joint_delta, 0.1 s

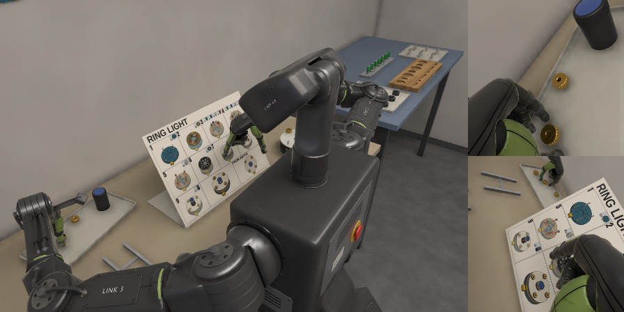R joints 89 85 -66 137 101 -68 10, 328 -230 1040, 0 2 -100, 71 71 1, 72, tips 15 -12 123, 15 105 124, 7 44 75, -10 40 67, -21 39 59. L joints 68 32 -63 61 68 -56 -2, 667 212 861, 0 0 -100, -90 43 0, 23, tips 15 -20 124, 15 -73 125, 6 -44 74, -10 -40 66, -21 -39 59. Torso joints 388. Base. Camera -187 491 1614, 51 -66 -55, -80 -60 -2

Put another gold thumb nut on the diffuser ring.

R500500500500500500500501t501500500i500500501m500500500r500500500l500500500 L500500500500500500500496t500496500i500505500m499500500r500500500l500500500 B500500500
